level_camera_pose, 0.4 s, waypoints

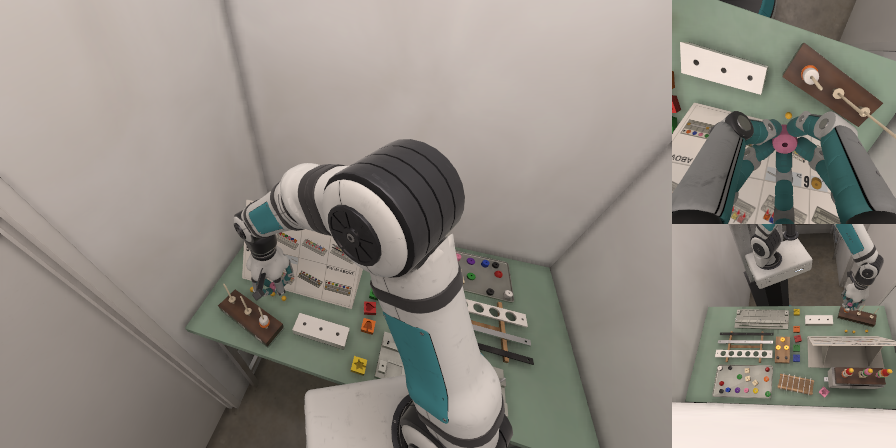R -171 672 414, 1 100 0, -57 0 82, 20, tips 0 -18 146, 18 -6 146, 11 15 146, -10 14 146, -16 -5 146. Base. Camera 878, 0 72 70, 100 0 0
R457668353501600500443500582020t500500500i500500500m500500500r500500500l500500500 B500500500

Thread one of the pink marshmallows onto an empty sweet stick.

R418668362500600500441500581005t501510494i486506492m492486491r508489493l512504493
